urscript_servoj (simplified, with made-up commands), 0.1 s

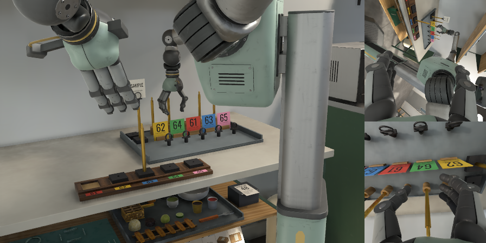R joints 100 78 -116 81 -74 4 51, 446 -596 127, 0 0 -100, 74 67 0, 60, tips 0 -40 145, 23 38 147, 0 38 146, -23 38 146. L joints 54 143 -62 129 -40 85 -133, 201 369 450, 11 -88 -47, 24 -44 87, 126, tips 0 76 145, 23 -74 147, 0 -74 147, -23 -74 147. Torso joints 850. Base. Camera -110 958 527, 30 -91 -27, -95 -31 -3
right: servoj([1.7517, 1.3588, -2.0235, 1.4197, -1.3001, 0.0768, 0.8980])
right: rq_move(133)
right: set_thumb([0.000, -0.040, 0.145])
right: set_index([0.023, 0.038, 0.147])
right: set_middle([0.000, 0.038, 0.146])
right: set_ring([-0.023, 0.038, 0.146])
left: servoj([0.9492, 2.5010, -1.0784, 2.2474, -0.7015, 1.4921, -2.3263])
left: rq_move(0)
left: set_thumb([0.000, 0.076, 0.145])
left: set_index([0.023, -0.074, 0.147])
left: set_middle([0.000, -0.074, 0.147])
left: set_ring([-0.023, -0.074, 0.147])
set_torso([0.850])
set_base([0.000, 0.000, 0.0000])

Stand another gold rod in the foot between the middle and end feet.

right: servoj([1.7382, 1.3386, -2.0301, 1.3832, -1.2877, 0.0932, 0.8842])
right: rq_move(132)
right: set_thumb([0.000, -0.041, 0.145])
right: set_index([0.023, 0.039, 0.147])
left: servoj([0.9758, 2.4823, -1.0663, 2.2577, -0.7011, 1.4752, -2.2846])
set_base([-0.001, 0.001, 0.0003])
